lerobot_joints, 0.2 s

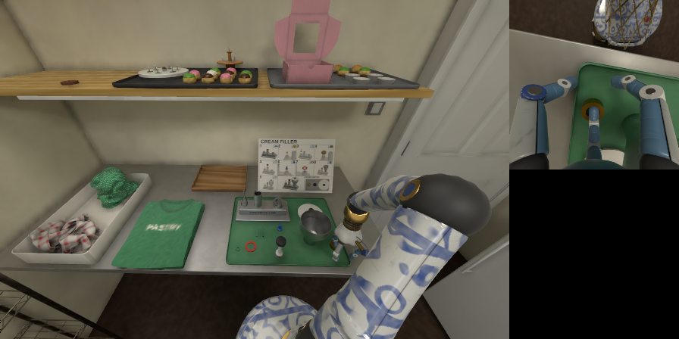R joints 64 32 28 115 -25 47 -80, 337 -263 30, -14 3 -99, 50 87 -5, 58, tips 0 -37 146, 32 18 147, -33 19 146. Torso joints 522. Base. Camera 26 137 720, 79 -13 -60, -16 -99 0
{"j1.pos": 63.6, "j2.pos": 31.7, "j3.pos": 27.5, "j4.pos": 115.3, "j5.pos": -24.9, "j6.pos": 46.5, "j7.pos": -79.7, "grip.pos": 41, "thumb_x.pos": 0.0, "thumb_y.pos": -36.6, "thumb_z.pos": 146.4, "index_x.pos": 31.9, "index_y.pos": 18.4, "index_z.pos": 146.6, "middle_x.pos": -33.0, "middle_y.pos": 18.6, "middle_z.pos": 146.3, "t1.pos": 521.5, "forward.pos": 0.0, "left.pos": 0.0, "turn_left.pos": 0.0}

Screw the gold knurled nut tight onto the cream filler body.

{"j1.pos": 64.2, "j2.pos": 28.9, "j3.pos": 26.8, "j4.pos": 119.8, "j5.pos": -23.0, "j6.pos": 44.7, "j7.pos": -75.9, "grip.pos": 41, "thumb_x.pos": 0.0, "thumb_y.pos": -35.8, "thumb_z.pos": 146.4, "index_x.pos": 31.6, "index_y.pos": 18.1, "index_z.pos": 146.5, "middle_x.pos": -31.6, "middle_y.pos": 18.0, "middle_z.pos": 146.2, "t1.pos": 521.5, "forward.pos": -0.1, "left.pos": 0.0, "turn_left.pos": 0.0}
